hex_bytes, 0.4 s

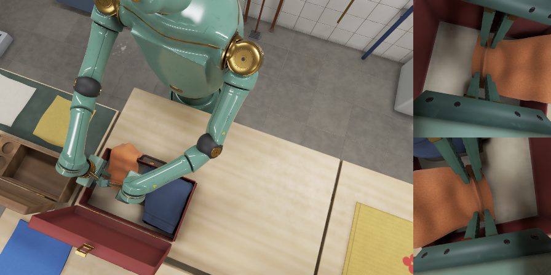R -398 1037 149, 20 98 -8, -38 0 -93, 12. L -319 1036 118, -42 89 17, 38 0 92, 13. Base. Camera 1060, 0 96 29, 100 0 0

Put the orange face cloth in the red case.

84880A6C18087ED801F1589B7D46D7806811806E91800800800
